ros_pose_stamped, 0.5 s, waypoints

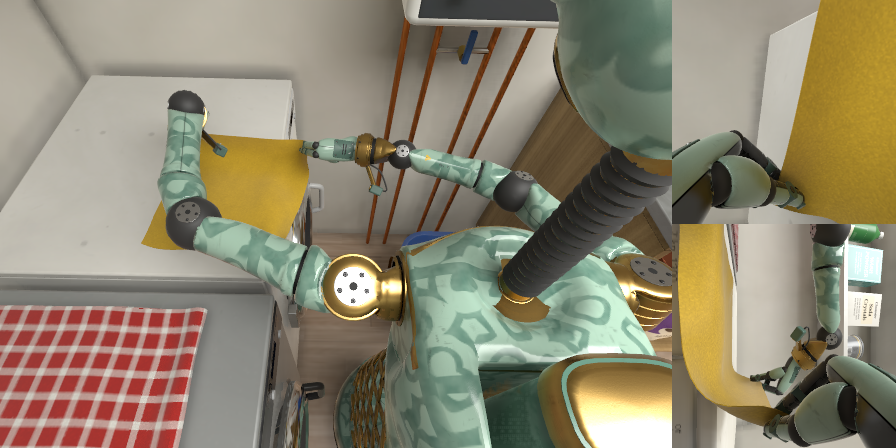R 427 275 908, 55 66 -50, -39 74 55, 0, tips 12 34 105, 14 45 106, 5 38 53. L 459 529 907, 5 55 -84, -99 14 3, 0, tips 15 -37 105, 14 -45 106, 5 -38 53. Camera -115 217 1439, 56 -1 -83, 1 -100 2
right_pose: {position: {x: 0.4269, y: 0.2754, z: 0.9078}, orientation: {x: -0.081, y: 0.863, z: 0.351, w: 0.354}}
right_gripper: {position: 0.0000}
right_thumb: {thumb_x: 0.0117, thumb_y: 0.0343, thumb_z: 0.1052}
right_index: {index_x: 0.0136, index_y: 0.0454, index_z: 0.1061}
right_middle: {middle_x: 0.0051, middle_y: 0.0379, middle_z: 0.0527}
left_pose: {position: {x: 0.4591, y: 0.5293, z: 0.9069}, orientation: {x: -0.626, y: 0.725, z: 0.200, w: 0.205}}
left_gripper: {position: 0.0000}
left_thumb: {thumb_x: 0.0147, thumb_y: -0.0375, thumb_z: 0.1052}
left_index: {index_x: 0.0136, index_y: -0.0452, index_z: 0.1059}
left_middle: {middle_x: 0.0052, middle_y: -0.0380, middle_z: 0.0526}

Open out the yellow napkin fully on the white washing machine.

right_pose: {position: {x: 0.4572, y: 0.2728, z: 0.8668}, orientation: {x: -0.010, y: 0.885, z: 0.352, w: 0.304}}
right_gripper: {position: 0.0001}
right_thumb: {thumb_x: 0.0150, thumb_y: 0.0540, thumb_z: 0.0967}
right_index: {index_x: 0.0177, index_y: 0.0251, index_z: 0.0970}
right_middle: {middle_x: 0.0052, middle_y: 0.0379, middle_z: 0.0527}
left_pose: {position: {x: 0.4897, y: 0.5254, z: 0.8691}, orientation: {x: -0.619, y: 0.731, z: 0.218, w: 0.189}}
left_thumb: {thumb_x: 0.0153, thumb_y: -0.0583, thumb_z: 0.0965}
left_index: {index_x: 0.0174, index_y: -0.0260, index_z: 0.0973}
left_middle: {middle_x: 0.0052, middle_y: -0.0377, middle_z: 0.0523}
